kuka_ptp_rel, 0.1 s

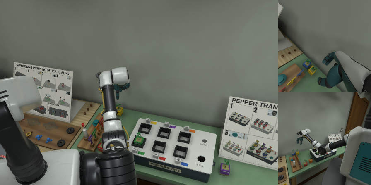R joints 47 -2 73 -2 -82 15, 666 -208 191, 4 14 -99, 98 -20 1, 50, tips 15 14 124, 23 79 125, 6 80 125, -10 40 66, -22 39 60. Torso joints 424. Base. Camera -351 -224 997, 78 -7 -63, -14 -99 -6

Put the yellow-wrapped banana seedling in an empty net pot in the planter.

PTP_REL {A1 0.81, A2 -0.60, A3 -5.06, A4 -2.70, A5 3.75, A6 4.61}
GRIP(49.8)
